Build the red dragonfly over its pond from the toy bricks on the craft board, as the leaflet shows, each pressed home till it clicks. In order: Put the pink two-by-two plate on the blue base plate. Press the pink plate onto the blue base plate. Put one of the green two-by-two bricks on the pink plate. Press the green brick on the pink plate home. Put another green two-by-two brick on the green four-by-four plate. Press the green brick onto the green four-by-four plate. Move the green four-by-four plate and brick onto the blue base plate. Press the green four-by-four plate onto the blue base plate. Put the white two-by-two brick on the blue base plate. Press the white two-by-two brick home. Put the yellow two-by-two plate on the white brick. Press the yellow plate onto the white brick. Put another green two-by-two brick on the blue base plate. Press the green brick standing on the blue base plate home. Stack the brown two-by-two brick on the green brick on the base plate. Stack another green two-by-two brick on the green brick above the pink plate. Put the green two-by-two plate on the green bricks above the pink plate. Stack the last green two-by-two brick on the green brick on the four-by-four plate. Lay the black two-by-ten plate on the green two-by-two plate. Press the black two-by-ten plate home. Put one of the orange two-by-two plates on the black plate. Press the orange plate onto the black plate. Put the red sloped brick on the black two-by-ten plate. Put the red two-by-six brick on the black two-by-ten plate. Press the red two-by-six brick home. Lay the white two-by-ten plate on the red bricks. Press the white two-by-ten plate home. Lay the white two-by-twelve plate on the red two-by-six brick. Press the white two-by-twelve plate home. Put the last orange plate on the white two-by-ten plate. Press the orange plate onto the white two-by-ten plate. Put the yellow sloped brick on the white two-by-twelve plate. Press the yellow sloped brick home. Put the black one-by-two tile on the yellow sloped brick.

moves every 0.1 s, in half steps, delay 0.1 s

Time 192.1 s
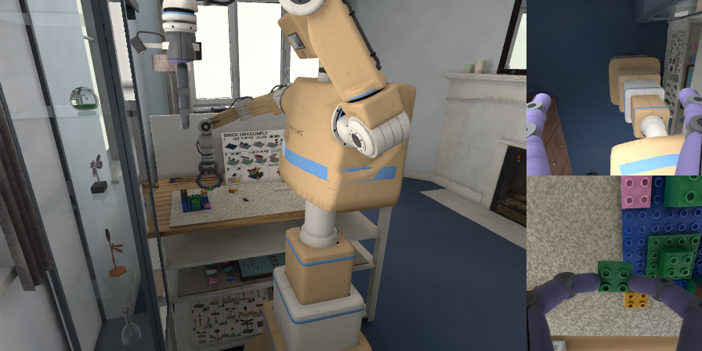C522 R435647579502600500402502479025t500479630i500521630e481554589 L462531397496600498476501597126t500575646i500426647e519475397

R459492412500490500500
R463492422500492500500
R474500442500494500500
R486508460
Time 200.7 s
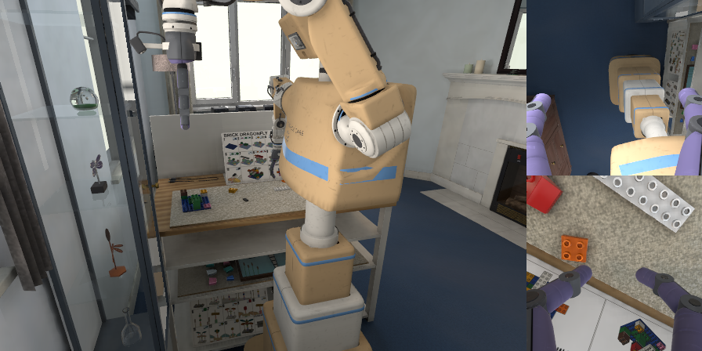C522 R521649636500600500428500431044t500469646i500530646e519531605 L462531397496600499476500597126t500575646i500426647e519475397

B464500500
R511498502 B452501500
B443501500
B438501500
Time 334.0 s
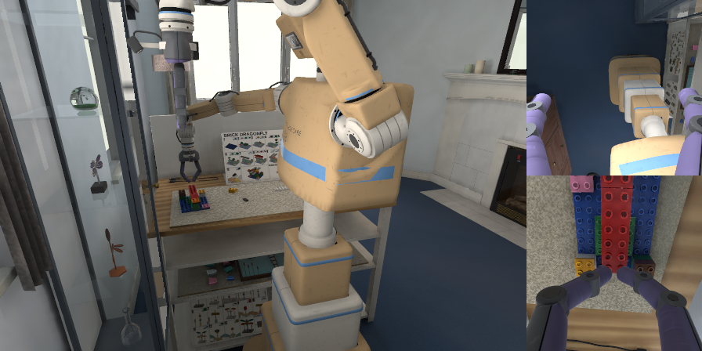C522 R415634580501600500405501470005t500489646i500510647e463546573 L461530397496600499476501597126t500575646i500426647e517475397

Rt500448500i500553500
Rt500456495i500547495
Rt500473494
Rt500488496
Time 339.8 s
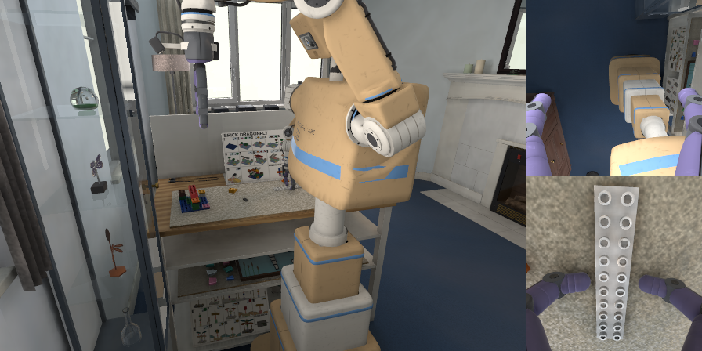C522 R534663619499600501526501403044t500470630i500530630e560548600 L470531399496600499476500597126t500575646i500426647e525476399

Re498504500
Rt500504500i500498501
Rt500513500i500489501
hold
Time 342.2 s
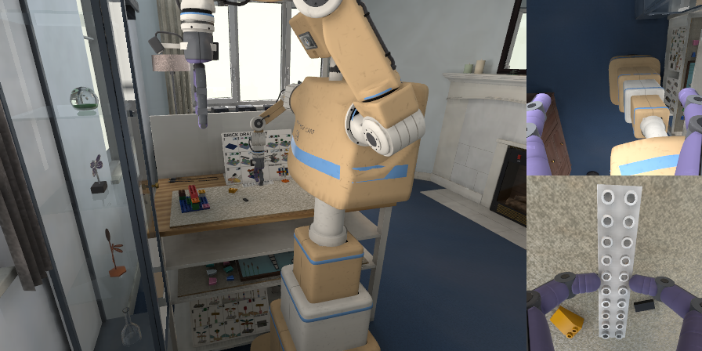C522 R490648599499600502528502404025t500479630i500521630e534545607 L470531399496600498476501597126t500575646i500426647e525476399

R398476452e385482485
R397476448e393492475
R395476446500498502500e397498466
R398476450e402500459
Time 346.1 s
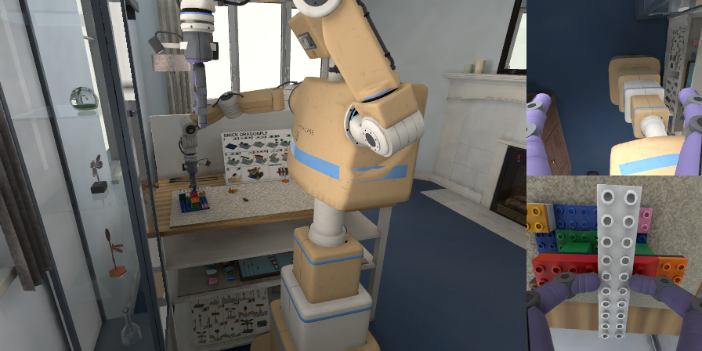C522 R419642567500600499531499405025t500479629i500521630e467547567 L470530399496600498476501597126t500575646i500426647e526475399

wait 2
R504504497t500506498i500491496
R504508497
R504510497t500505498i500490496
R504512497
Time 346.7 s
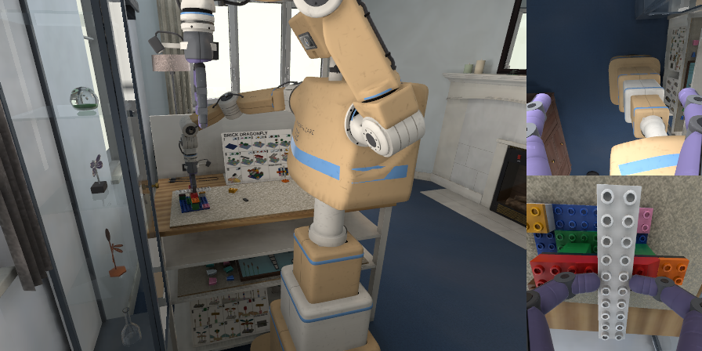C522 R419643567499600499531499405026t500479629i500521630e467548567 L470530399496600499476500597126t500575646i500426647e526475399

hold
hold
hold
R504512497
R504516497
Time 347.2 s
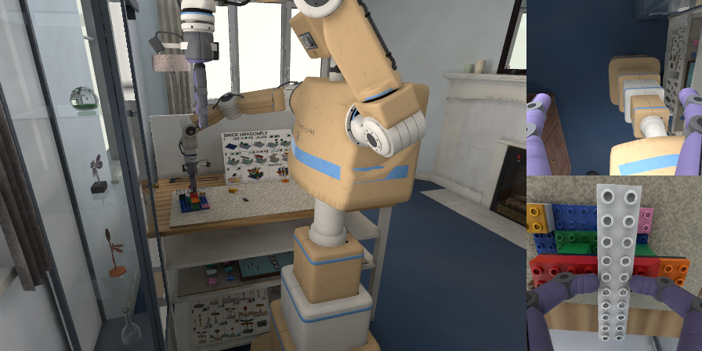C522 R419643567499600499531499405026t500479628i500521629e467548566 L470531399496600499476500597126t500575646i500426647e526476399

hold
hold
hold
R504504497t500507499i500488496
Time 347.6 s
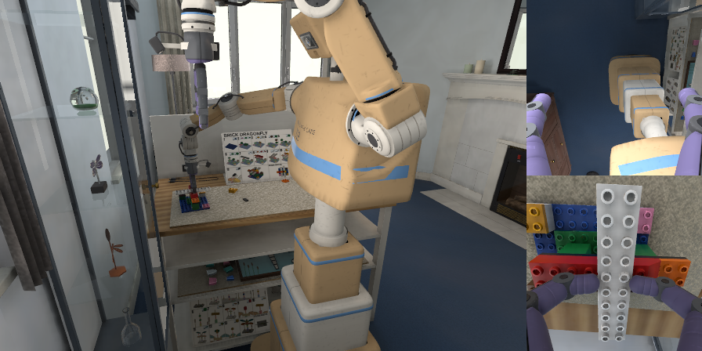C522 R419643567499600500531500405026t500479627i500521629e467549566 L470531398496600499476500597126t500575646i500426647e525476399

R504496499
R504494499t500503499i500496499
Rt500499499i500501499
Rt500496499i500503499
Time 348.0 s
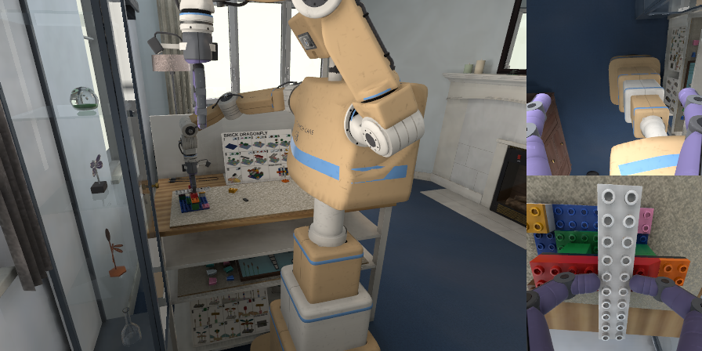C522 R419643567500600499531499405026t500479628i500522630e467548567 L470531399496600498476501597126t500575646i500426647e526476399

Rt500494500i500505499
R504496497t500493501i500506501
Rt500495502
hold
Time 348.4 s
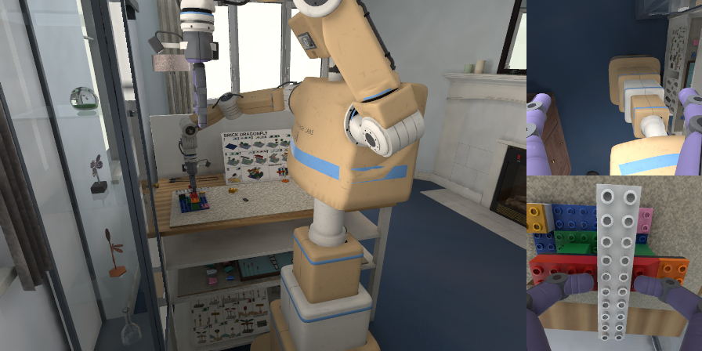C522 R419643567500600499531499405037t500473628i500526629e467548567 L470530399496600499476501597126t500575646i500426647e526475399

Rt500498502i500502501
Rt500498502
R506496499t500498502
R506486499
R504472499t500498502
R504458499t500499500
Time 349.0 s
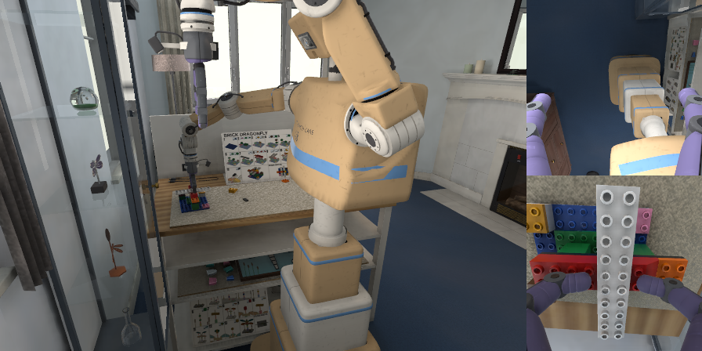C522 R419642567500600499531499405042t500470630i500529630e467547567 L470530399496600499476501597126t500575646i500426647e526475399

R506454499t500500499
R505466497t500501499
hold
hold
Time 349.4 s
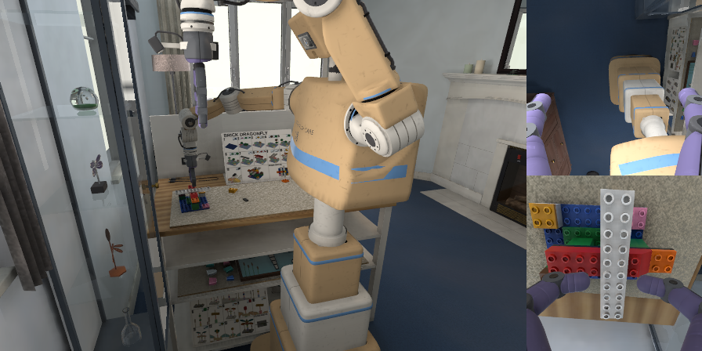C522 R419635567499600499531499405042t500470630i500529630e468543570 L470530399496600499476501597126t500575646i500426647e526475399

R504498499
hold
Rt500495506i500506506
Rt500486512i500520514
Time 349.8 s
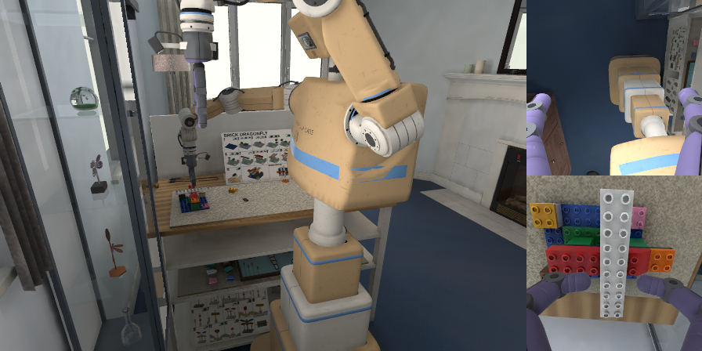C522 R419635567500600499531499405042t500470630i500529631e468543570 L470530399496600498476501597126t500575646i500426647e526475399

Rt500471516i500535516
Rt500464510i500537509
hold
Rt500485499i500511499
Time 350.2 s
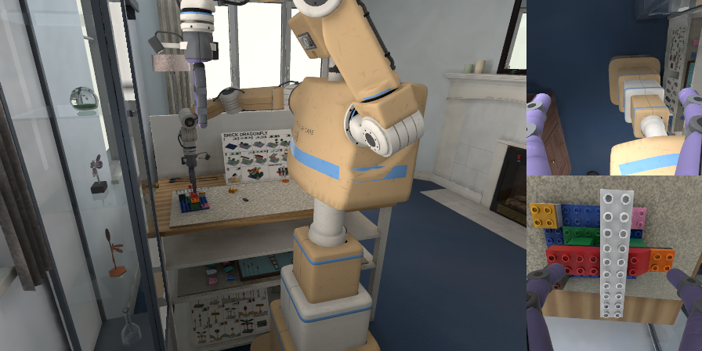C522 R419635567500600499531499405116t500435647i500568647e468543570 L470530399496600499476501597126t500575646i500426647e526475399

Rt500494499
hold
hold
Rt500509500i500489500
Rt500512500i500487501
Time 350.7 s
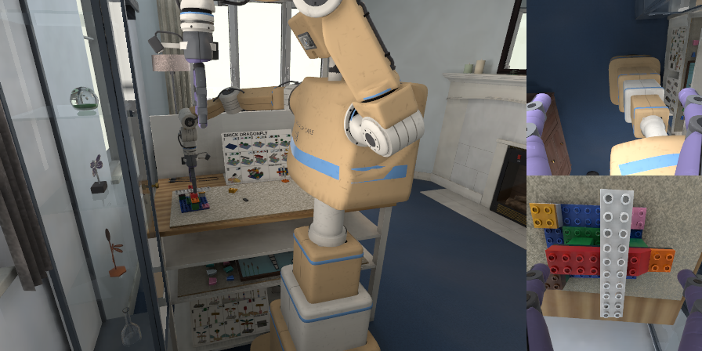C522 R419635567500600499531499405126t500426646i500573646e468543570 L470530399496600499476501597126t500575646i500426647e526475399

Rt500511500i500488500
Rt500508500i500489500
Rt500506500i500489500
Rt500505500i500488500
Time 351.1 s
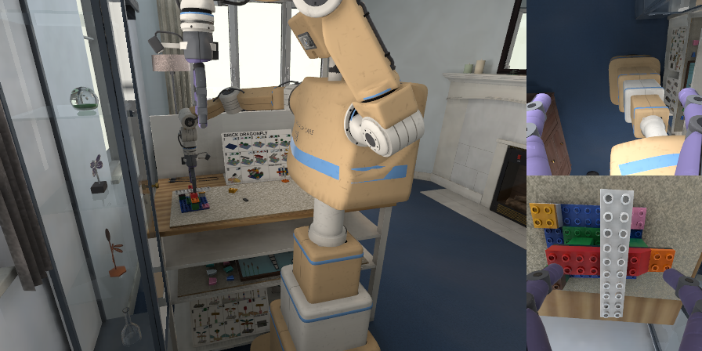C522 R419635567500600499531499405099t500441647i500557647e468543570 L470530399496600499476501597126t500575646i500426647e526475399

Rt500506500i500489500
Rt500507500i500488500
Rt500508500i500488500
Rt500508500i500488500
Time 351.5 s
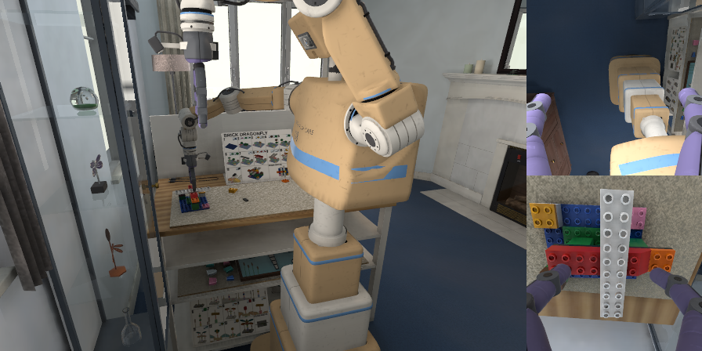C522 R419635567500600499531499405078t500449647i500543647e468543570 L470530399496600499476501597126t500575646i500426647e526475399

Rt500508500i500488500
Rt500508500i500488500
Rt500508500i500488500
Rt500511500i500494500
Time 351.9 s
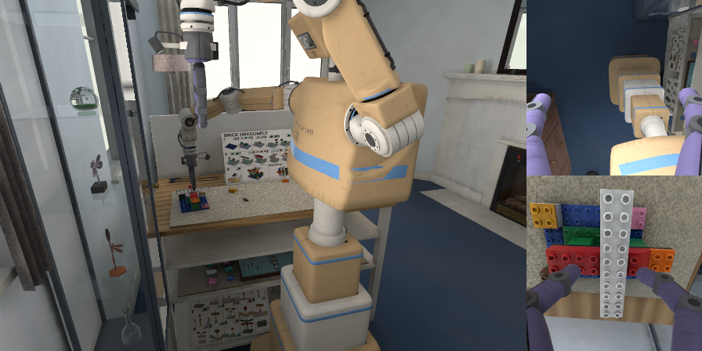C522 R419635567500600499531499405053t500459647i500529647e468543570 L470530399496600499476501597126t500575646i500426647e526475399

Rt500512500i500495500
Rt500513500
Rt500502499i500495499
Rt500508497i500486495
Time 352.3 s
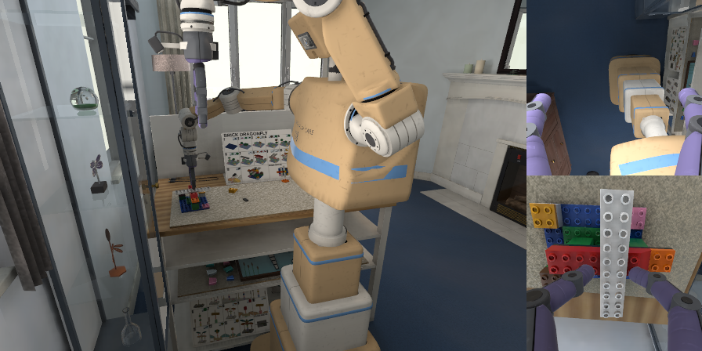C522 R419635567500600499531499405033t500473647i500522647e468543570 L470530399496600499476501597126t500575646i500426647e526475399

Rt500503499i500497499
Rt500509499i500493498
Rt500501501i500508502
Ri500507502
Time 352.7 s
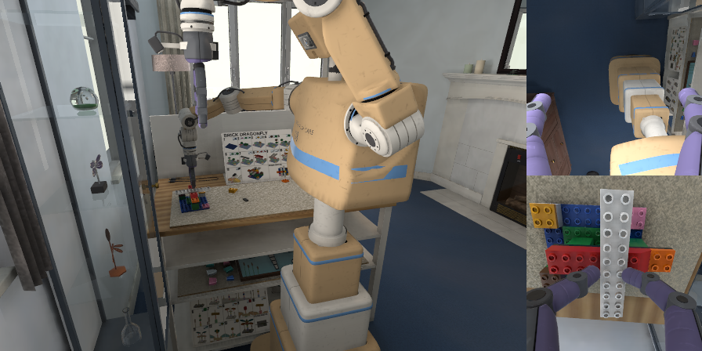C522 R419635567500600499531499405019t500479645i500515644e468543570 L470530399496600499476501597126t500575646i500426647e526475399

Rt500498501
Rt500504501i500497501
Ri500496500
Rt500505500i500495500
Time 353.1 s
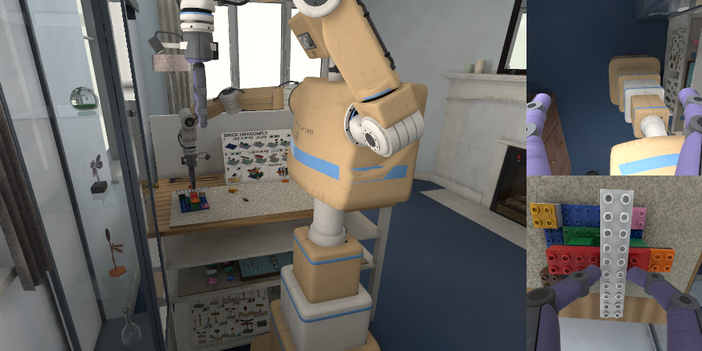C522 R419635567500600499531499405023t500480646i500520647e468543570 L470530399496600499476501597126t500575646i500426647e526475399

Rt500506500i500495500
Rt500506500i500495500
Rt500505500i500495500
Rt500501500i500498500
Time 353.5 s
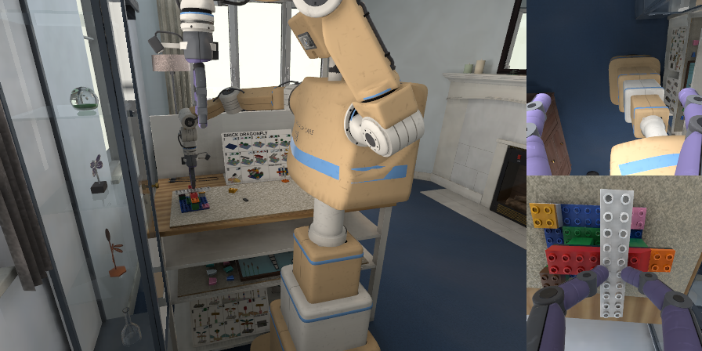C522 R419635567500600499531499405010t500487646i500514647e468543570 L470530399496600499476501597126t500575646i500426647e526475399

Rt500505498i500494498
Rt500501500i500498500
Rt500503499i500496499
Rt500506497i500491496
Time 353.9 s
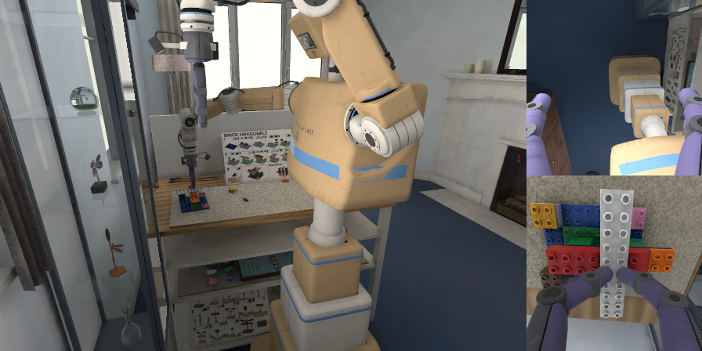C522 R419635567500600499531499405003t500490646i500510646e468543570 L470530399496600499476501597126t500575646i500426647e526475399

Rt500499501i500500501
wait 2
Rt500499500
R504498497
R501502496504500499500
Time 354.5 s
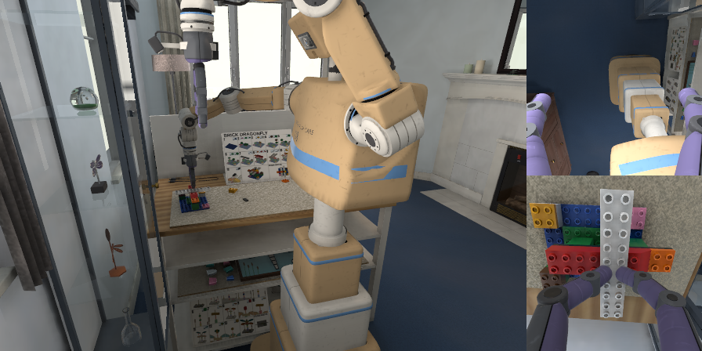C522 R419635567500600499531499405003t500490646i500509647e468543570 L470530399496600499476501597126t500575646i500426647e526475399

R501508494
R503508493504500501500
R505508497
R506510499
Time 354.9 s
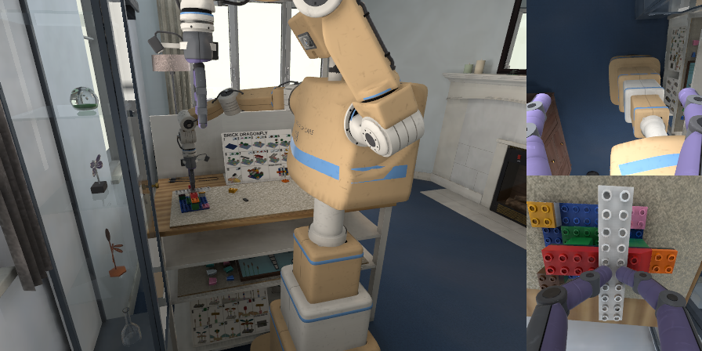C522 R418636566500600501531501405003t500490646i500509647e467544568 L470530399496600499476501597126t500575646i500426647e526475399

R504512499i500501500 L504500499
hold
R504508499
R506498499t500499501e495494497
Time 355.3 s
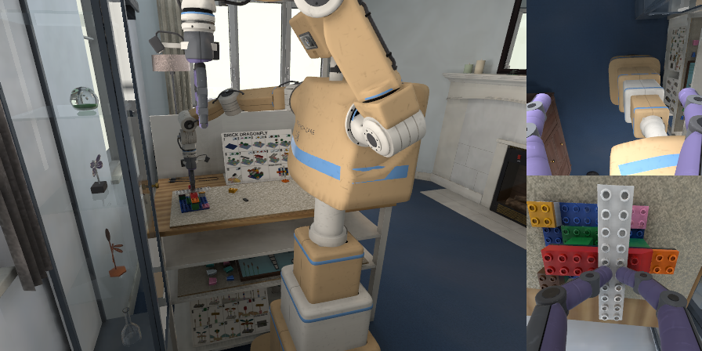C522 R418637566499600502531502405003t500490645i500509646e467544567 L470530399496600499476500597126t500575646i500426647e526476399

R506490499t500502500i500496499
R504484497t500506498i500491497
R504482497t500499500i500501500
Rt500498501
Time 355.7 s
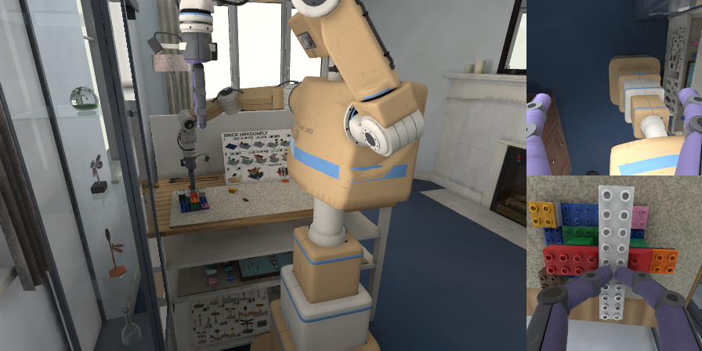C522 R418636566500600501531502405000t500492645i500506645e467542568 L469531399496600498476501597126t500575646i500426647e526475399

hold
hold
R504488499
R506478499
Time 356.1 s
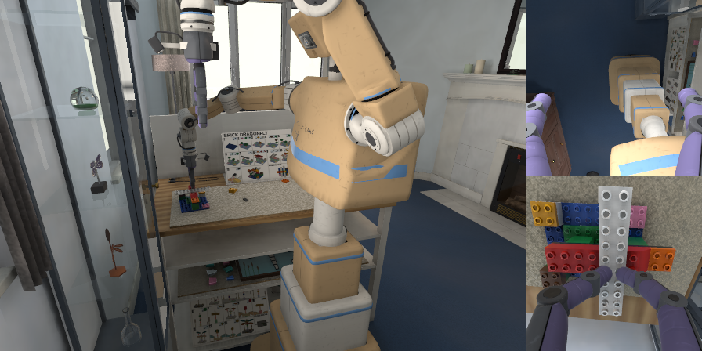C522 R418635566499600501531501405003t500490646i500510646e467542568 L470530399496600499476501597126t500575646i500426647e526475398

hold
R505490497
hold
hold
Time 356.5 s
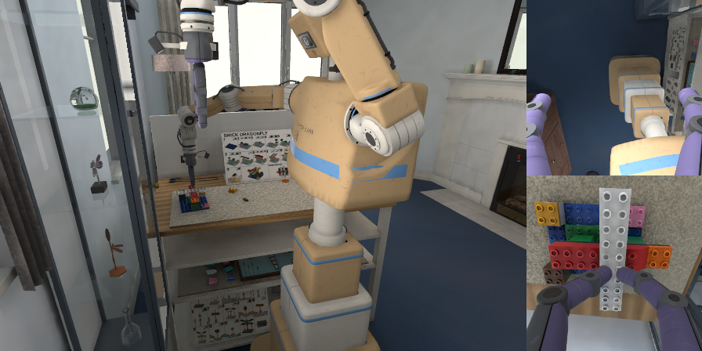C522 R418632566499600501531502405004t500490646i500510646e468540569 L470530399496600498476501597126t500575646i500426647e526475398

Ri500500501
Rt500491503i500509503
Rt500474505i500530506
Rt500454504i500549503
Rt500447497i500552497
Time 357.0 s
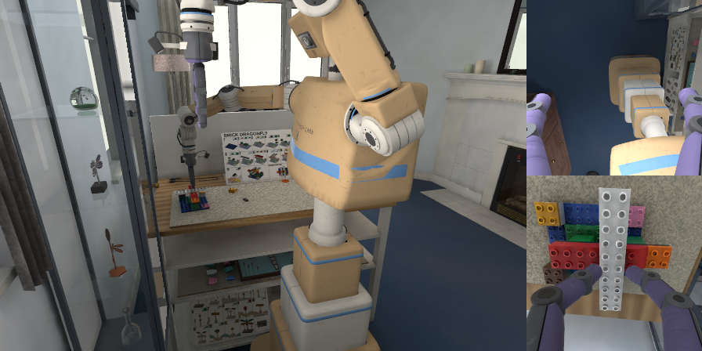C522 R418632566499600501531501405039t500472651i500527651e468540569 L470530399496600498476501597126t500575646i500426647e526475398

Ri500538494
hold
Rt500493498
Rt500497499
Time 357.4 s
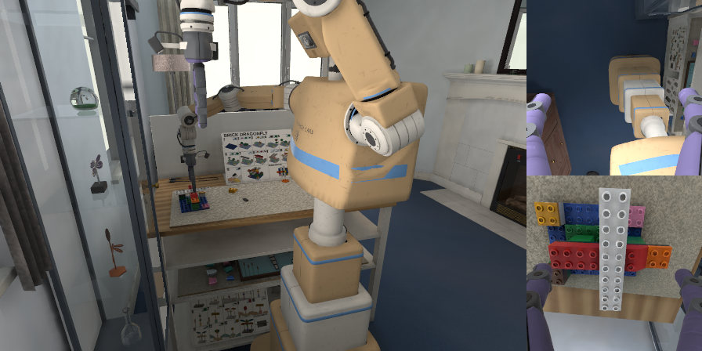C522 R418632566499600501531501405126t500427647i500573647e468540569 L470530399496600499476501597126t500575646i500426647e526475398

hold
R506496499500496500500t500506500i500494500
R524498499500484500500t500513500i500488500
R542498497500470500500i500489500
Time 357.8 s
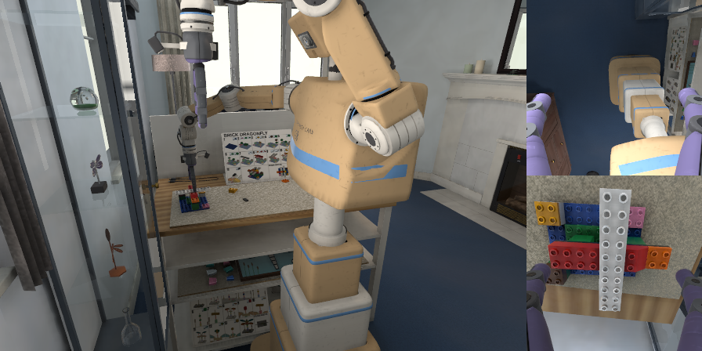C522 R419632566500600501534501406125t500429647i500570647e468540569 L470530399496600499476501597126t500575646i500426647e526475398

R553498497500462500500t500509499i500490499
R553498497500460500500t500506500i500489500
R553500499500458500500t500506500i500489500
R551498498500460498500t500506500i500488500
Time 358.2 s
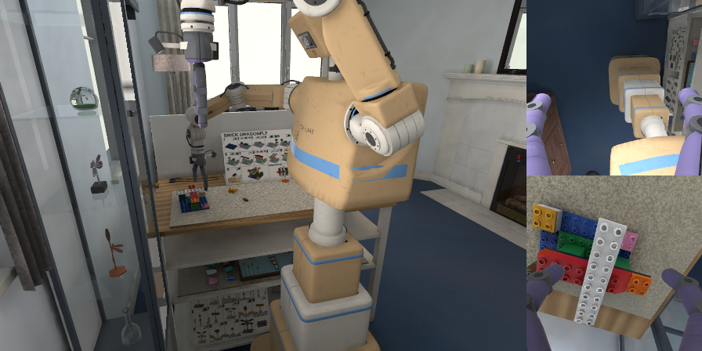C522 R428633566499600502558502418097t500441646i500555647e473538578 L470530399496600499476501597126t500575646i500426647e526475398

R551498498500460498500t500507500i500489498
R553500497500460498500t500507500i500489493
R553500497498462500500t500508500i500488487
R553500497498460500500t500508498i500488486
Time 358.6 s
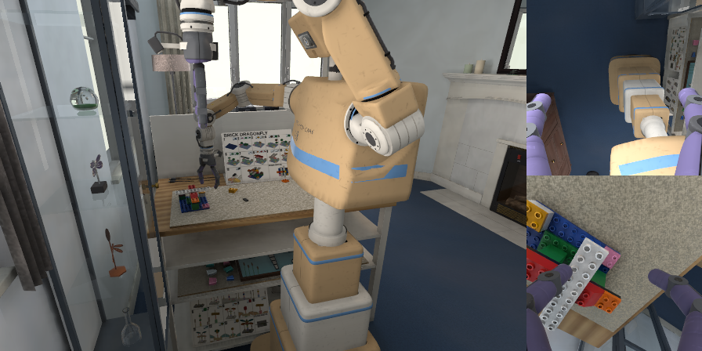C522 R438633565499600501579501438074t500450646i500540642e479537585 L470531399496600499476500597126t500575646i500426647e526475398

R551500498500460500500t500508495i500496493
R551500498500460498500t500508492i500496496
R551498498500460498500t500510488
R553500499500460500500t500511492i500498499
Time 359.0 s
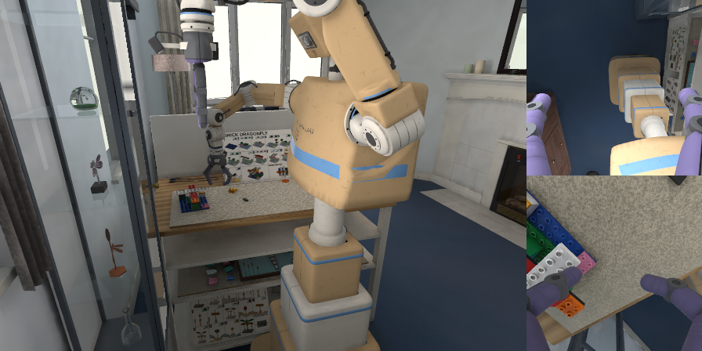C522 R448634565499600500593501463054t500461640i500532632e485538591 L470531399496600499476500597126t500575646i500426647e526475398

R553502499500460500500t500509499i500491496
R551504500500462500500t500498500i500500499
R549508500500462500500t500498496i500501500
R547512498500460498500t500499495
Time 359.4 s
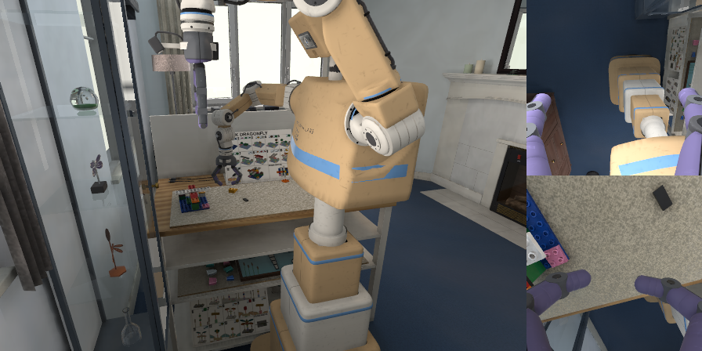C522 R458635565498600500600502491042t500468635i500527629e491538595 L470531399496600499476500597126t500575646i500426647e526475398

R544520497500460498500t500502499i500497499
R540528498500464500500t500506500i500489496
R534544497500476500500t500499500i500500501
R526556497500488500500t500499498i500505502
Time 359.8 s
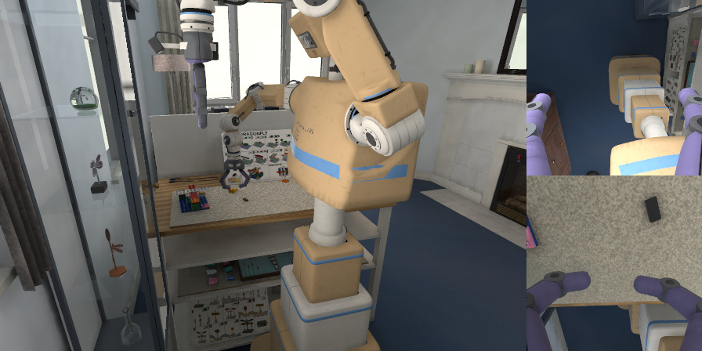C522 R466641564499600500598501518035t500471632i500523628e495540597 L470531399496600499476500597126t500575646i500426647e526475399

R516556499
R508544498t500500499
R504524499
hold
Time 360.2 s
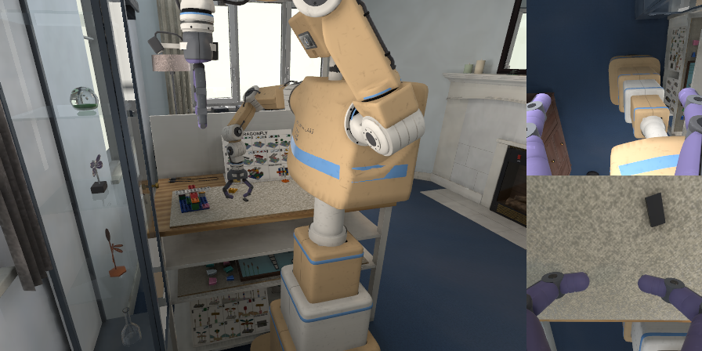C522 R468652564500600500598500521044t500469630i500530631e492544595 L470531399496600499476501597126t500575646i500426647e526475399

hold
hold
R500496498
hold
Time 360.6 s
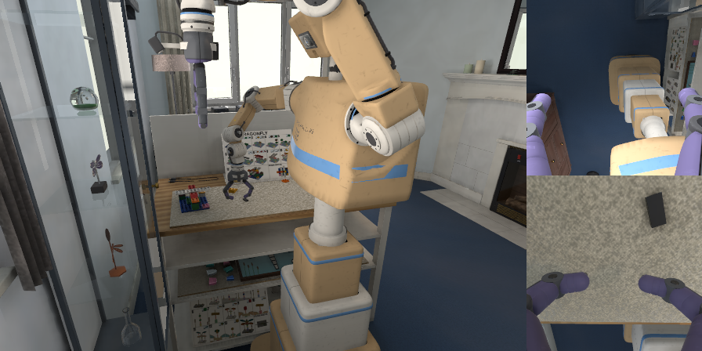C522 R469652564499600500598501521044t500469630i500530631e492545595 L470530399496600499476500597126t500575646i500426647e526475398

R502496498 B498500500
B494500500
B487500500
B480500500
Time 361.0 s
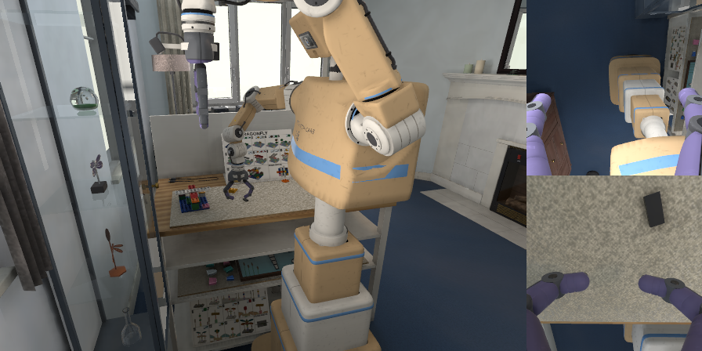C522 R470652564499600500598501521044t500469630i500530631e493545595 L471531399496600499476501597126t500575646i500426647e527475399

B473500500
B466500500
B459500500
B453501500
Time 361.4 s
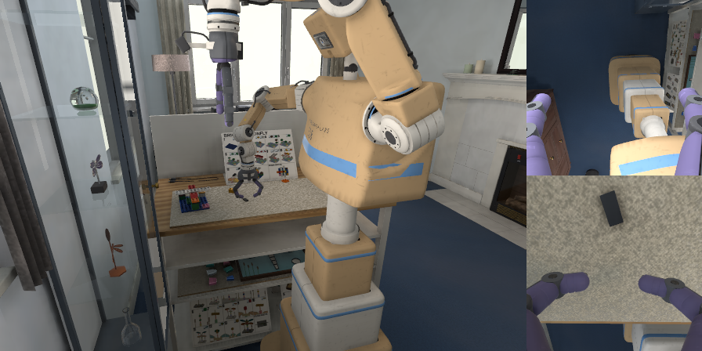C522 R482652567499600500598501521044t500469630i500530631e504545598 L483530402496600499476501597126t500575646i500426647e538475401

B448501499
B443500499
B438500500
B434500500
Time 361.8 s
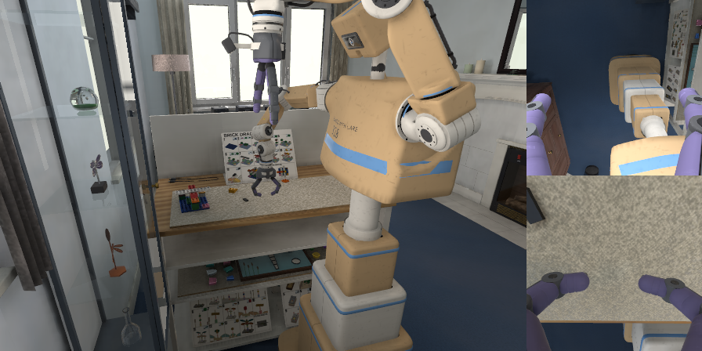C522 R504652572499600500598501521044t500469630i500530631e524545603 L505531407496600499477500597126t500575646i500426647e558475406

B432500499
B428501499
B424501500
B424500500
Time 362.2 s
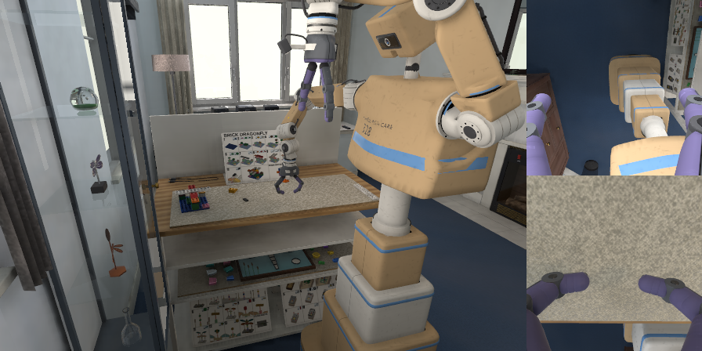C522 R532652579499600500598501521044t500469630i500530631e552545609 L533531414496600498477501597126t500575646i500426647e585475413

B424500500
B423501499
B425501499
B426500500
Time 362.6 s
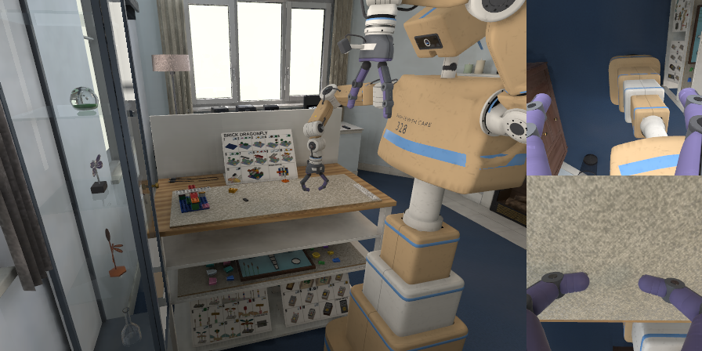C522 R564652586499600500598501521044t500469630i500530631e583545616 L564531422496600498477501597126t500575646i500426647e616475420

B429500500
B431500500
B434501499
B438501499
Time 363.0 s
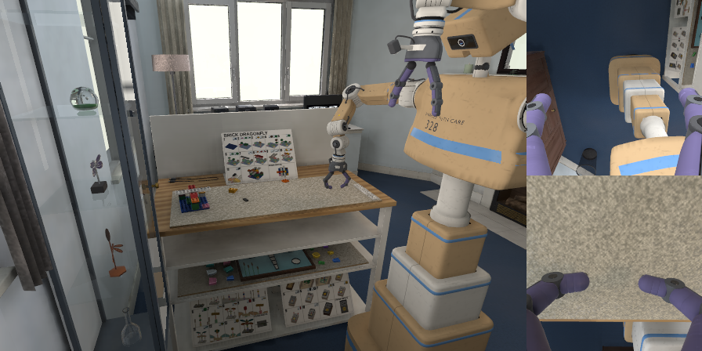C522 R592652593499600500598501521044t500469630i500530631e612545623 L592531428496600499477501597126t500575646i500426647e645475427

B443500500
B449500500
B454500500
B461500500
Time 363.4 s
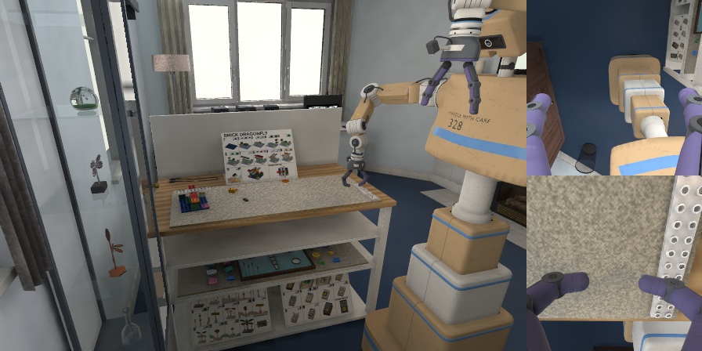C522 R615652598499600500598501520044t500469630i500530631e636545629 L615531433496600499477501597126t500575646i500426647e668475432

B466500500
B474501500
B481501500
B488500500
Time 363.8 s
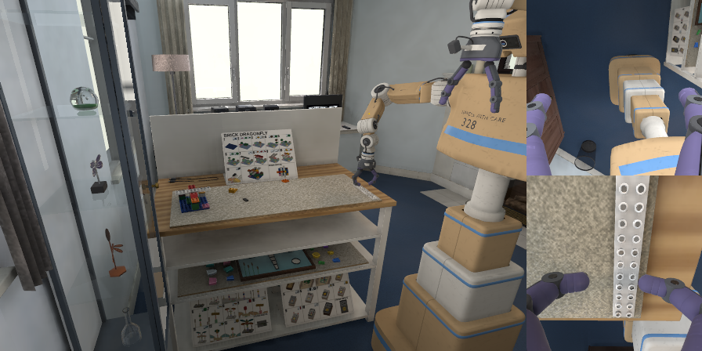C522 R627652601499600500598501520044t500469630i500530631e649545632 L628531436496600498477501597126t500575646i500426647e682475436

hold
hold
hold
hold
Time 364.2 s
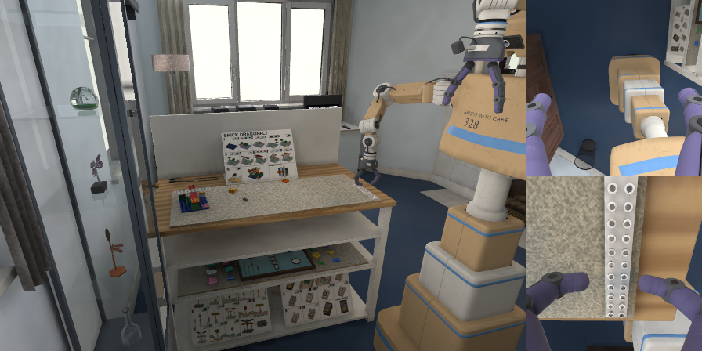C522 R629652602499600500598501520044t500469630i500530631e652545633 L629531437496600499477501597126t500575646i500426647e685475436

hold
hold
hold
hold
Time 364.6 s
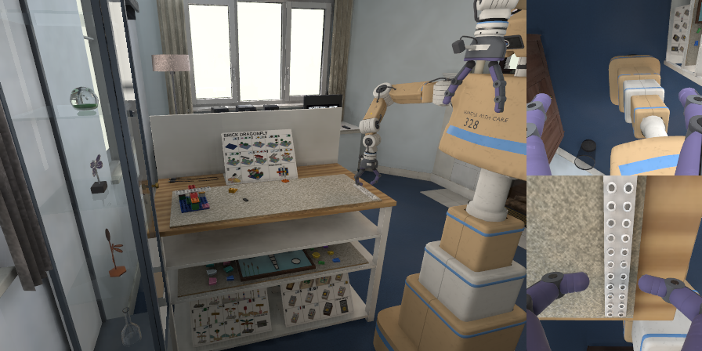C522 R629652602499600500598501520044t500469630i500530631e653545633 L630530437496600499477500597126t500575646i500426647e686475436

R503512505t500503500i500499500
R506526509500498500500t500505499i500496499e502520498
R508536509t500502500i500499500e497524495
R506536507500498502500t500502500i500497499
